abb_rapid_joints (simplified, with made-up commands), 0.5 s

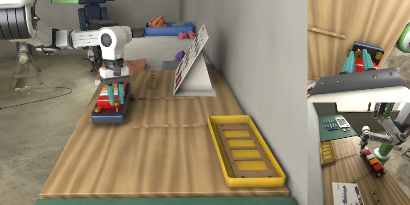R joints -110 71 95 127 -72 -97 -142, 552 217 98, 0 0 -100, -82 -57 0, 25. Torso joints 473. Base. Camera 937 -939 533, -20 92 -35, 98 20 -3
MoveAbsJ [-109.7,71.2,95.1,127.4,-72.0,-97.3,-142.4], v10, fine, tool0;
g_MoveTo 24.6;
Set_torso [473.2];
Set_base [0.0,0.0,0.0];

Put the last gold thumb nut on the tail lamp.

MoveAbsJ [-110.2,70.2,95.7,127.0,-70.9,-97.1,-144.2], v10, fine, tool0;
g_MoveTo 0.0;
Set_base [0.0,-0.1,0.0];
